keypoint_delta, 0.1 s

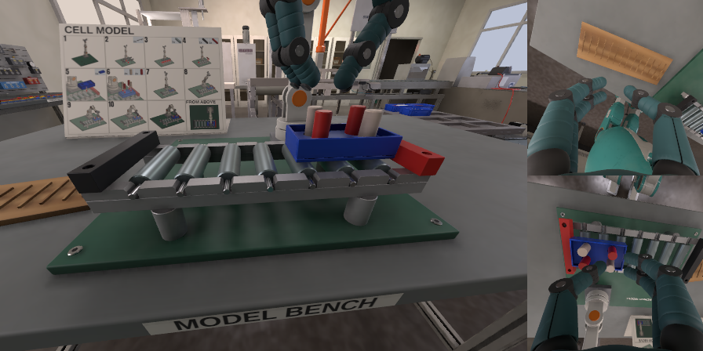R 54 -4 177, -5 100 -2, -96 -5 -28, 24, tips 0 -21 146, 12 20 146, -12 20 146. L -390 -55 136, 0 100 0, 80 0 60, 24, tips 0 21 145, 12 -20 147, -12 -20 146. Base. Head 3 30. Camera 137, 0 50 87, 100 0 0

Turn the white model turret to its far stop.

R489470501528501491475500513t500484500i500516500m500516500 L500500500504500503496500497t500500500i500500500m500500500 E500499
